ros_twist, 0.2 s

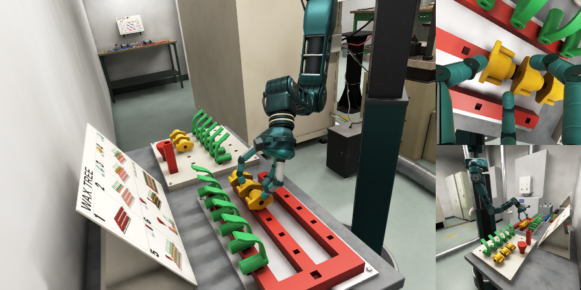R 159 465 944, 36 30 -89, 69 -72 4, 62, tips 0 -39 153, 34 20 153, -34 20 152. Base. Camera -58 1035 1369, 43 -78 -44, -90 -43 -13

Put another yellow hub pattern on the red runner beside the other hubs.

twist: {linear: {x: 0.094, y: -0.056, z: 0.065}, angular: {x: -0.12, y: 0.09, z: 0.00}}
gripper: {position: 0.062}
thumb: {thumb_x: 0.000, thumb_y: 0.000, thumb_z: 0.000}
index: {index_x: 0.000, index_y: 0.000, index_z: 0.000}
middle: {middle_x: 0.000, middle_y: 0.000, middle_z: 0.000}
cmd_vel: {linear: {x: 0.000, y: 0.000}, angular: {z: 0.00}}
